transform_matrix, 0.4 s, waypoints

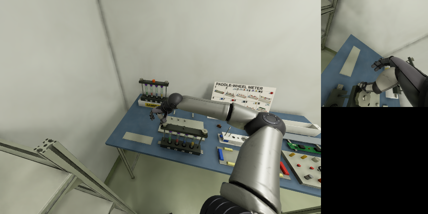R 519 -189 1056, 0 0 -100, 88 47 0, 49, tips 20 9 104, 20 71 106, 6 70 105, -8 34 55. Base. Head -24 40. Camera 129 -36 1507, 70 -31 -64, -41 -91 0
matrix: -0.471 0.882 -0.003 0.519 0.882 0.471 -0.001 -0.189 0.000 -0.003 -1.000 1.056; gripper: 0.049; thumb: 0.020 0.009 0.104; index: 0.020 0.071 0.106; middle: 0.006 0.070 0.105; ring: -0.008 0.034 0.055
base: 0.000 0.000 0.000
head: -0.420 0.696

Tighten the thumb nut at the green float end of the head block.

matrix: -0.473 0.881 0.000 0.520 0.881 0.473 0.000 -0.213 0.000 -0.001 -1.000 1.056; gripper: 0.047; thumb: 0.013 0.011 0.104; ring: -0.008 0.034 0.054
base: 0.000 0.000 -0.001
